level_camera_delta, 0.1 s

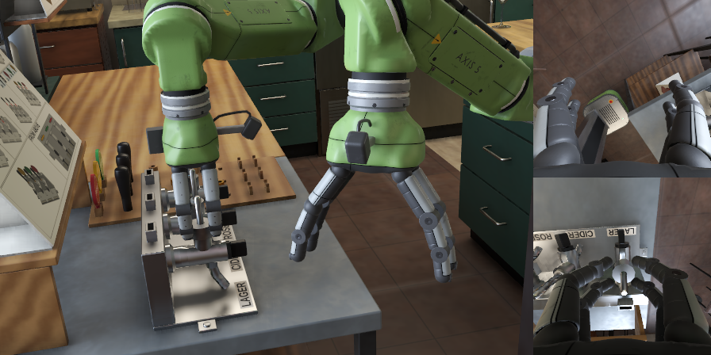R -116 374 775, 0 100 -1, 14 -1 -99, 26, tips 18 -21 146, 18 22 146, -18 21 146, -18 -21 147. L 84 333 587, -8 98 -18, -92 0 39, 126, tips 18 74 147, 18 -74 147, -18 -74 147, -18 74 147. Base. Camera 501, -3 38 92, 100 7 0

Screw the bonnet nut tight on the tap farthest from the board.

R501500500500447500501i500500500m500500500r500500500 L500500500500500500500 B500500500
